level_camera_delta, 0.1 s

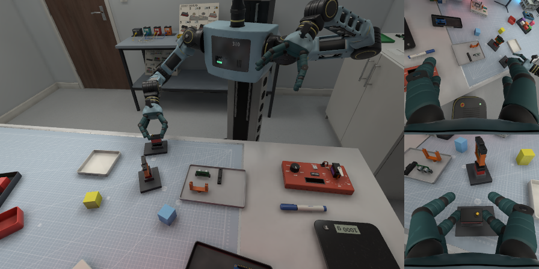R -231 532 671, 10 56 -82, -99 0 -12, 52, tips 19 -34 131, 19 35 131, -19 25 132, -19 -26 131. L 215 270 606, -58 66 -47, -79 -32 52, 112, tips 19 66 131, 19 -66 131, -19 -66 131, -19 66 131. Base. Camera 616, -4 63 78, 100 6 0

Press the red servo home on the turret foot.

R500500500500500500499t500500500i500500500m500484495r500517495 L500500500500500500500 B500500500
